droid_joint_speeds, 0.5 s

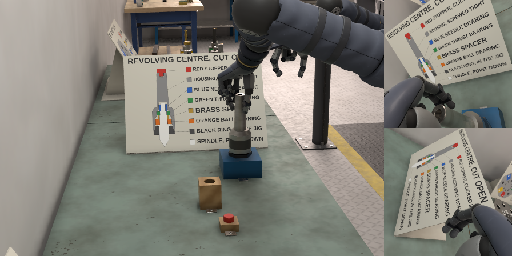R joints 70 59 -53 128 63 -91 53, 480 -219 219, 0 0 -100, 99 11 0, 47, tips 15 16 124, 24 78 126, 6 78 125, -10 40 66, -21 39 59. L joints 119 35 -119 116 75 -46 59, 512 61 184, -1 0 -100, -86 51 1, 31, tips 15 -24 125, 23 -70 126, 6 -70 126, -10 -41 66, -21 -39 60. Torso joints 689. Base. Camera -118 1423 609, 47 -83 -31, -87 -49 -3

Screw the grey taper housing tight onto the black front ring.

[0.00, 0.00, 0.00, 0.00, 0.00, 0.00, 0.00, 0.51, 0.000, 0.000, 0.000, 0.000, 0.000, 0.000, 0.000, 0.000, 0.000, 0.000, 0.000, 0.000, 0.000, 0.000, 0.000, -0.13, -0.54, 0.22, -0.20, 0.08, -1.33, 1.94, 0.67, 0.000, 0.000, 0.000, 0.000, 0.000, 0.000, 0.000, 0.000, 0.000, 0.000, 0.000, 0.000, 0.000, 0.000, 0.000, 0.001, 0.000, 0.000, 0.000]
